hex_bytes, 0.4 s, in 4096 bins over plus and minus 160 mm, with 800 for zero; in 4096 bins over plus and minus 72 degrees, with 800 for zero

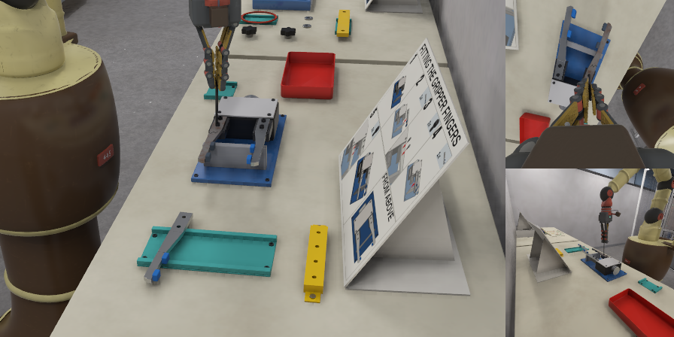R -79 517 1247, -3 100 8, -97 -1 -24, 4. Base. Camera 691, -1 50 86, 100 1 0

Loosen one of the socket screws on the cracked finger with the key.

7F980F7E5800800800FFF800800800
